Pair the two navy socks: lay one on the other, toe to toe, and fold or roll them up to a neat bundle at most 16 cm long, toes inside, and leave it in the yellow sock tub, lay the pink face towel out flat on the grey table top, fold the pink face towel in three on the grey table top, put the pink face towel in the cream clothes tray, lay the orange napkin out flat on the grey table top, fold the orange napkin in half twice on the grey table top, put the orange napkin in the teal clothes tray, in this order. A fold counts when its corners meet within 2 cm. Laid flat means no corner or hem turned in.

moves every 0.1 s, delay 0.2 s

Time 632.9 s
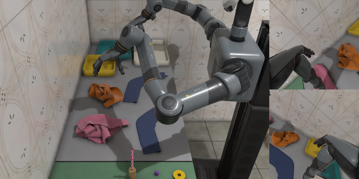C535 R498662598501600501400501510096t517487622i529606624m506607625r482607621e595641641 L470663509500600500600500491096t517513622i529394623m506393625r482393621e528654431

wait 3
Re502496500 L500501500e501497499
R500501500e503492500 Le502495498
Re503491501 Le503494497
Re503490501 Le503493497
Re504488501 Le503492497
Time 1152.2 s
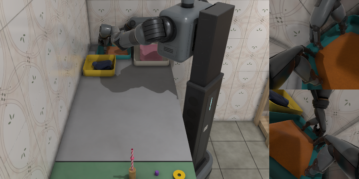C535 R464725712483598510402485484080t517498624i528595625m506595625r483595621e578666683 L441727694490599498527501404048t517498623i528410624m506456575r487460567e482662590

hold
Li500500501
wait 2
L500503499
Lt499499500
R501501500
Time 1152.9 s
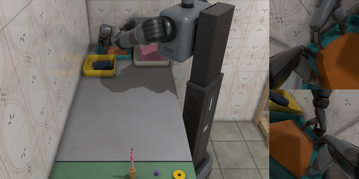C535 R464725712483598510402485484080t517498624i528595625m506595625r483595621e578666683 L441727694490599498526501404049t518499623i528410625m506456575r487460567e482663590

R503502500
R504502501
R504501501 Li500501499
R504502501
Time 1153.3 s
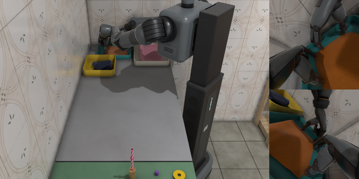C535 R465725711483598510402485484080t517499624i528595625m506595625r483595621e579666683 L441727694490599498526501404049t517498623i528410625m506456575r487460567e482663590

R504502501
Lt500499500
hold
Li500501501
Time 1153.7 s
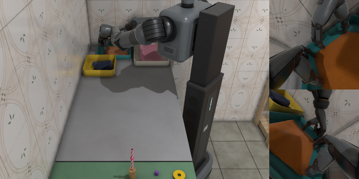C535 R467725712483598510402485484079t517499624i528595625m506595625r483595621e581666683 L441727694490599498527501404049t517498623i528410624m506456575r487460567e482662590

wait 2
R500498500500501500500 L500498500
R500493500 L499491500i500501500
R499487500501500500500 L499483499499499500500
R499483499 L501478498
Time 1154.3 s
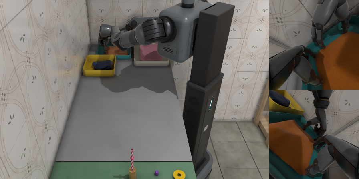C535 R467725712484598510402485485080t517499624i528595625m506595625r483595621e581666683 L441726694490599498527500404048t517498623i527410625m506456575r487460567e481663589

R500480496 L501478496499500500500i500499500
R501479494 L501479494
R500481493 L501481493
R499483493 L500484492
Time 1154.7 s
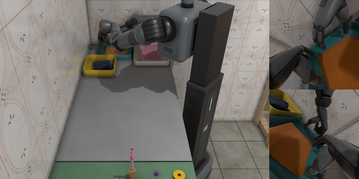C535 R467716710484598511402485484080t517499624i528595625m506595625r483595621e583664685 L441716693490599497527499404048t517497623i527410625m506456575r487460567e477663586

R499489494 L499489494
R500495497
hold
hold
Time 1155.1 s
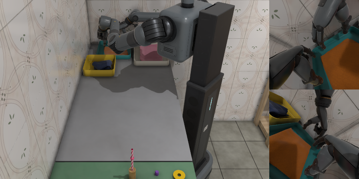C535 R467711708484598511402485484080t517499624i528595625m506595625r483595621e584663686 L441711690490599497527499404048t517497623i527410625m506456575r487460567e475664582

L500500500
hold
hold
hold
